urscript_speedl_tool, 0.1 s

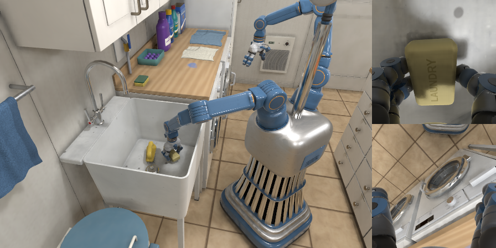R 417 609 1438, 0 100 0, -85 0 -53, 115, tips 0 -72 116, 15 70 117, -15 70 117. L -93 1057 1090, -2 100 2, 83 0 56, 50, tips 0 36 116, 15 -37 117, -15 -36 117. Camera 1650, -1 61 80, 100 1 0

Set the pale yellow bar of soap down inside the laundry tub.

speedl(in_tool([0.000, 0.000, 0.000, 0.00, 0.00, 0.00]), a=5) # right
rq_move(0) # right
set_thumb([0.000, 0.000, 0.000]) # right
set_index([0.000, 0.000, 0.000]) # right
set_middle([0.000, 0.000, 0.000]) # right
speedl(in_tool([0.002, -0.001, 0.055, 0.00, 0.00, 0.00]), a=5) # left
rq_move(178) # left
set_thumb([0.000, 0.000, 0.000]) # left
set_index([0.000, 0.000, 0.000]) # left
set_middle([0.000, 0.000, 0.000]) # left
